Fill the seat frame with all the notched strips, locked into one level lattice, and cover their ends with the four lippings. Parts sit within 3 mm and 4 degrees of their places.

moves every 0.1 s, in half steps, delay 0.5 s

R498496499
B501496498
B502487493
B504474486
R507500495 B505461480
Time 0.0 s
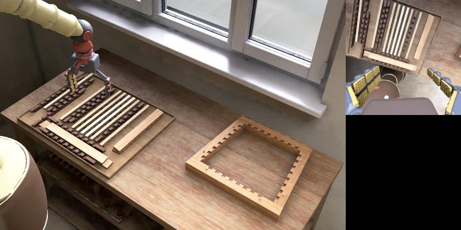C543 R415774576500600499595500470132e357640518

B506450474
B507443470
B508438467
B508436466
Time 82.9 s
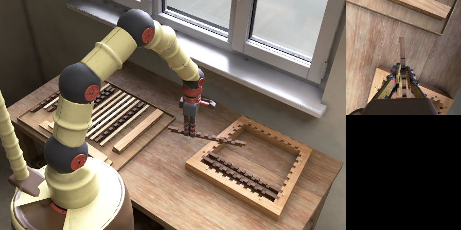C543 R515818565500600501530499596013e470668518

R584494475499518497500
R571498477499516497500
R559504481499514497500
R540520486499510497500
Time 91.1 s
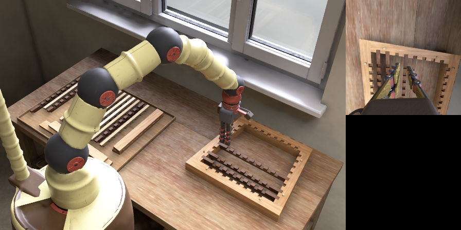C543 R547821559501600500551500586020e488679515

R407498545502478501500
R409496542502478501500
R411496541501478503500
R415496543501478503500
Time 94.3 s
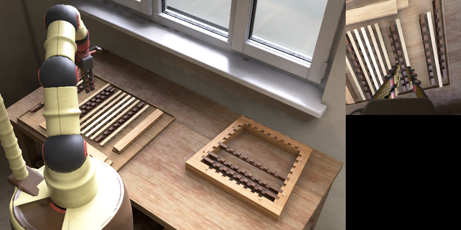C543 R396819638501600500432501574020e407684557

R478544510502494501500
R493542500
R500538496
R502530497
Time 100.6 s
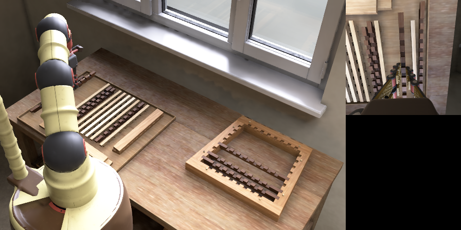C543 R379825649500600501422500563013e396698563

R592492456498520499500
R594492457498520499500
R597494457498520499500
R598494455499520497500
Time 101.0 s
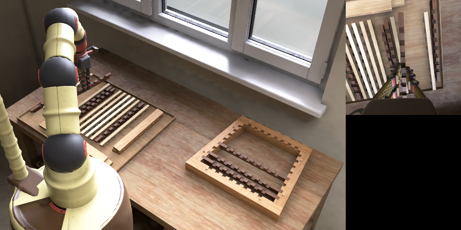C543 R397822641500600501431499572013e406688559

R600496456501520498500
R599492458501520498500
R598492455498520499500
R597490457498520499500
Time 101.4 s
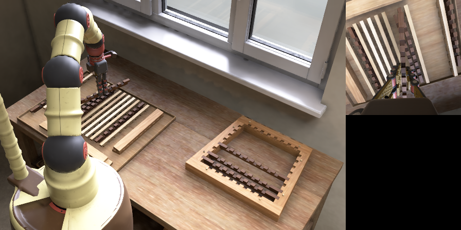C543 R417821633500600501442499582013e417682554

R599494458500520500500
R600496459501520498500
R600498459499520497500
R599494460499518497500
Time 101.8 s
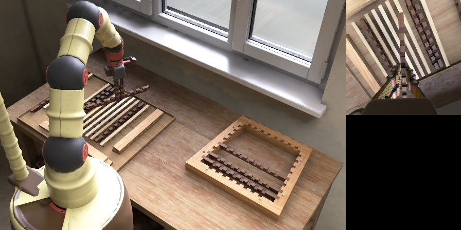C543 R437820624500600501455499589013e428677550

R595492460500520500500
R593494459500520500500
R594496457499520497500
R594496457499520497500
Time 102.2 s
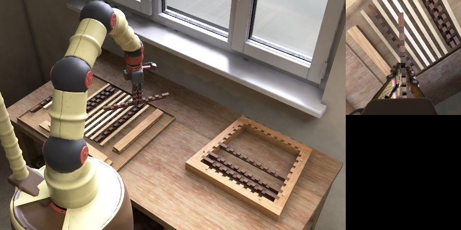C543 R458820615500600501469499595013e439675545

R596494458501520498500
R598492459500520500500
R598494459500520500500
R595496460499520497500
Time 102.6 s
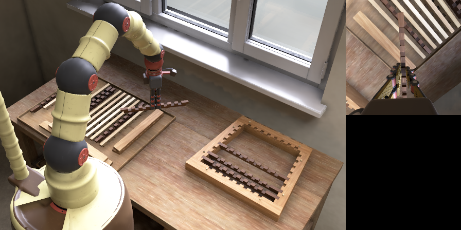C543 R478819607500600501483499599013e450675541

R596496458499520497500
R599494458499520497500
R600494459500520500500
R600496459500520500500
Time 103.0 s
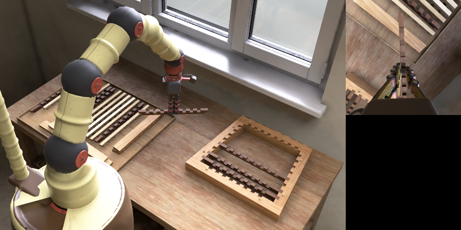C543 R499819599500600501498499600013e461675536

R598494459501520498500
R594494457499520497500
R596492458499520497500
R598492459501520498500
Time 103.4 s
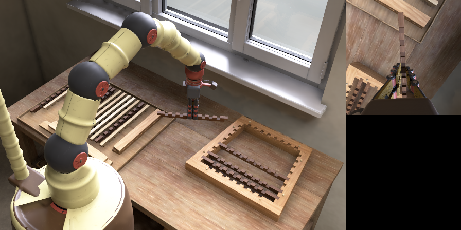C543 R519819591501600500513500599013e471678532

R597494461501520498500
R596494463499520497500
R594498462498520499500
R592498461501518498500
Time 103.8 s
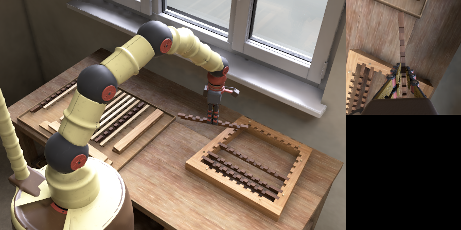C543 R540819582500600500527500596013e482682527

R589496462501518498500
R582494462499518497500
R573498466499516497500
R563506472501514498500
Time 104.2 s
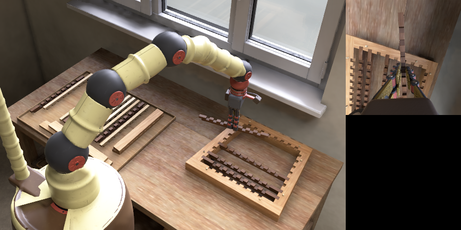C543 R561818574500600500541500591013e493689522

R544520479501510498500
R526530487499506497500
R508534493
R501528498
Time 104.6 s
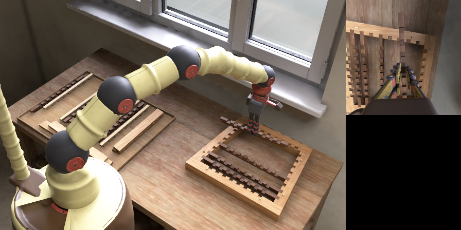C543 R580818566500600500553500584013e503698518

R497522498
R497512501
R496506500
R496500500
